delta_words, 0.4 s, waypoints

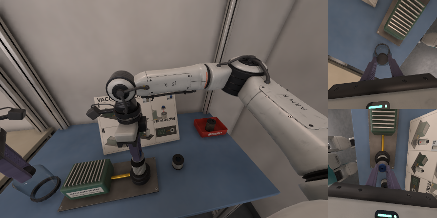R -96 357 241, 0 100 -1, -5 1 100, 26. L -450 365 179, 0 100 0, 74 0 -67, 39. Base. Camera 520, 0 56 83, 100 0 0

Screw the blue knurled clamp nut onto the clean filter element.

R left 5 down 5 near 1 tipaway 1 ccw 1 close 26 L right 0 tipaway 0 close 39 B499500500
